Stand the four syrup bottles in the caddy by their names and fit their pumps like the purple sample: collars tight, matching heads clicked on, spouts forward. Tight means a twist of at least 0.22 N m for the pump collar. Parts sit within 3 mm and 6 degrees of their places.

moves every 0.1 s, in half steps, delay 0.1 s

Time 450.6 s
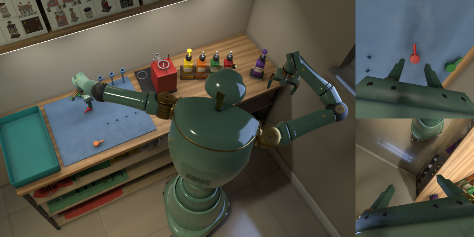C557 R643818509501600500405501533110e682780451 L379895537500600500441500580052e420803490

L502510500
L502524500
L500540500
L500550500500500500495
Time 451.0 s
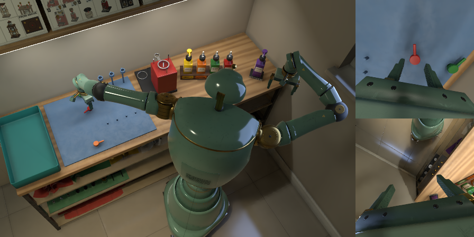C557 R643818509501600500405501533110e682780451 L379900537500600500441501581052e421805494

L500546500502500502500
L498534500
L498518498
hold
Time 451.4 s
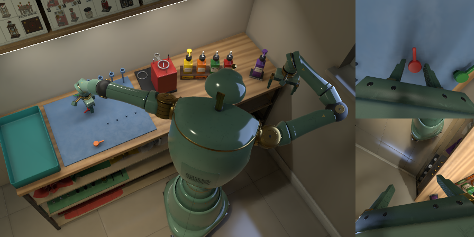C557 R643818509501600500405501533110e682780451 L379908537499600500441499581047e423809499

hold
L500498500500500500490
hold
L500500500
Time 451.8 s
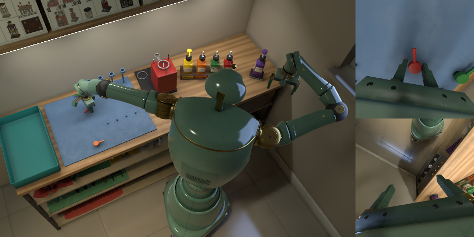C557 R643818509501600500405501533110e682780451 L379908537499600500441499581037e423809499

L500500500500500500463
L500500498
hold
L500500500
hold
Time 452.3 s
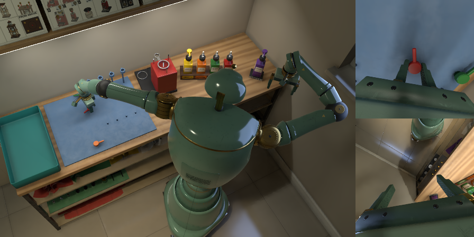C557 R643818509501600500405501533110e682780451 L379908537499600500441499581030e423809500

hold
L502478498
L510456500500498498500
L542450503500496498500
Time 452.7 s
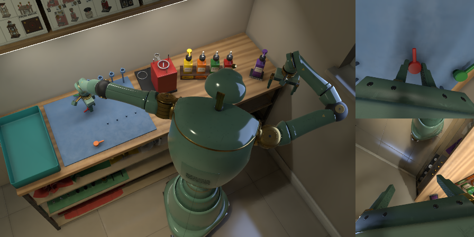C557 R643818509501600500405501533110e682780451 L380904537500600500440500580030e421806495

L574454508498494500500
L592456512500492500500
L600460512500490500500
L604460512500490498500
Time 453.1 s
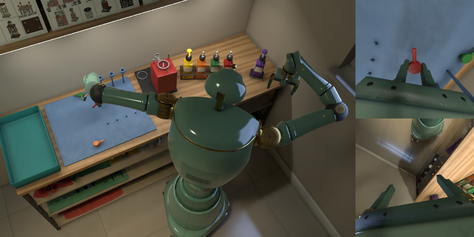C557 R643818509501600500405501533110e682780451 L402893540498600501435498576030e418798483

L604462512498490498500
L604462510498488498500
L604462510498488498500
L606462511498488498500
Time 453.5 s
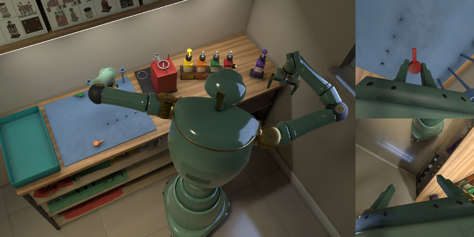C557 R643818509501600500405501533110e682780451 L424884543499600501428499570030e418793480

L606464511498488498500
L604464510498488498500
L604464510498486498500
L604462510498486498500
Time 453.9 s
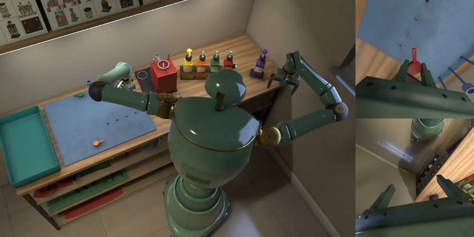C557 R643818509501600500405501533110e682780451 L447876546499600501422499562030e419793484

L602462510498488500500
L604462510498488500500
L604464510500488498500
L602464512500488498500
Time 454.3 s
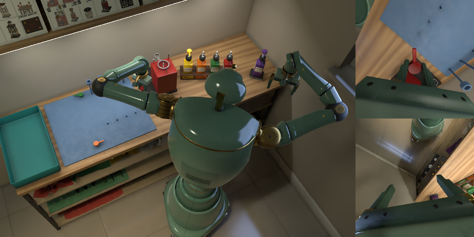C557 R643818509501600500405501533110e682780451 L470868548499600501416499555030e421798495

L600462512498488500500
L600462512498488500500
L602462512500490500500
L602462512500490500500e555528586
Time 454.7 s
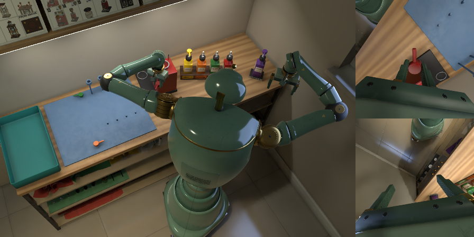C557 R643818509501600500405501533110e682780451 L489860551499600500412499548030e429808512

L598464511500492498500e562516581
L584468510500494498500
L564476506500494500500
L536486502
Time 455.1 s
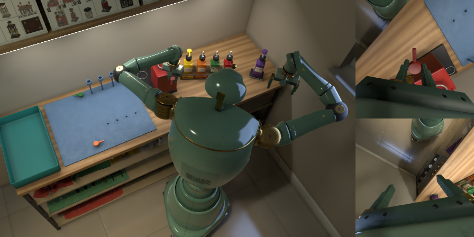C557 R643818509501600500405501533110e682780451 L508853553499600500410499543030e442810527

hold
hold
hold
hold
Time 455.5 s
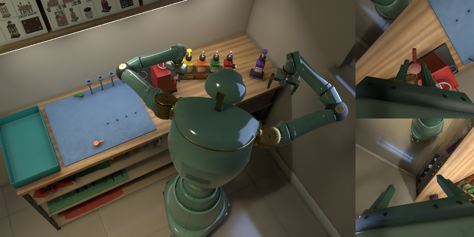C557 R643818509501600500405501533110e682780451 L510853553499600500410499543030e443810528

L500498500
B501499500
B505496500
L500500500 B509491500
B513486500
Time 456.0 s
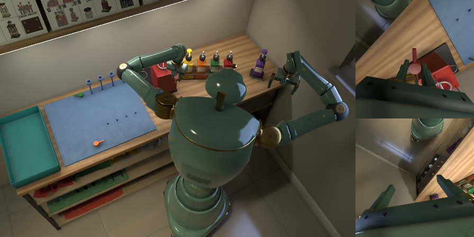C557 R646818511501600500405501533110e685780452 L513853555500600500410499543030e446810530

B517483500
B521480500
B524477500
B525476500
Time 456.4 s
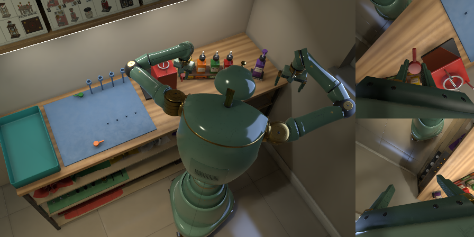C557 R658818517501600500405501533110e696780458 L525853561499600500410499543030e457810535

B526475500
B526474500
B525476500
B523478500
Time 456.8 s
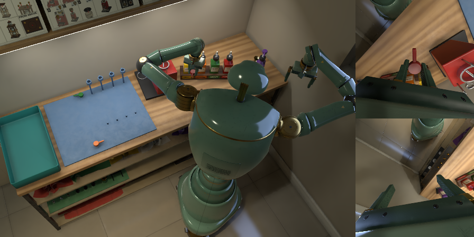C557 R671818523501600500405501533110e710780465 L538853567499600500410499543030e471810542

B520481500
B517484500
B512488500
B507492500
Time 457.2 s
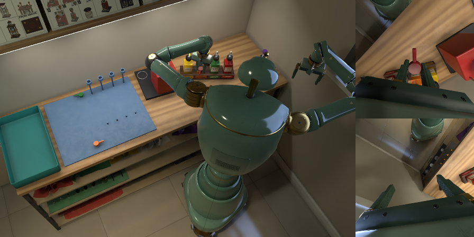C557 R680818528501600500405501533110e719780470 L547853572499600500410499543030e480810547

hold
hold
hold
hold
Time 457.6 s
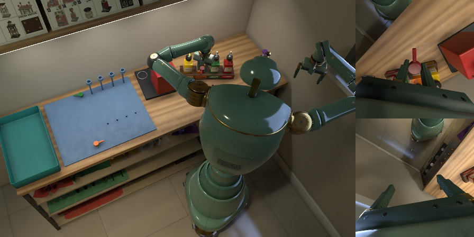C557 R681818528501600500405501533110e720780470 L548853573499600500410499543030e482810547

hold
hold
hold
L519490516500498500500
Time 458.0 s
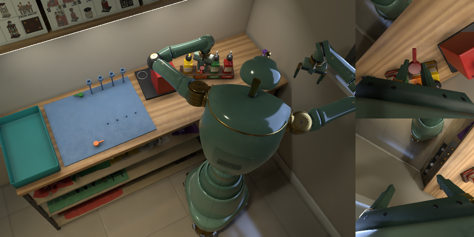C557 R681818528501600500405501533110e720780470 L548853573499600500410499543030e482810547

L541480536500496500500
L560470552500494500500
L570464562502492500500
L575466568502490500500
